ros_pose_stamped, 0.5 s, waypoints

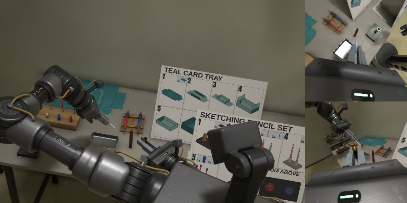R 372 374 924, 31 95 0, 95 -31 -1, 10. L 409 545 910, 41 -45 -79, -71 -71 4, 6. Base. Camera -541 -9 1950, 71 28 -65, 43 -90 9
right_pose: {position: {x: 0.3720, y: 0.3743, z: 0.9244}, orientation: {x: -0.576, y: -0.411, z: -0.570, w: 0.417}}
right_gripper: {position: 0.0099}
left_pose: {position: {x: 0.4094, y: 0.5453, z: 0.9099}, orientation: {x: 0.877, y: -0.356, z: 0.289, w: 0.141}}
left_gripper: {position: 0.0061}
base: {forward: 0.0000, left: 0.0000, turn_left: 0.000}

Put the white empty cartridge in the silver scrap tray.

right_pose: {position: {x: 0.3719, y: 0.3744, z: 0.9245}, orientation: {x: -0.576, y: -0.411, z: -0.570, w: 0.417}}
right_gripper: {position: 0.0064}
left_pose: {position: {x: 0.4195, y: 0.5853, z: 0.8460}, orientation: {x: 0.820, y: -0.392, z: 0.376, w: 0.182}}
left_gripper: {position: 0.0054}
base: {forward: -0.0001, left: 0.0000, turn_left: 0.000}
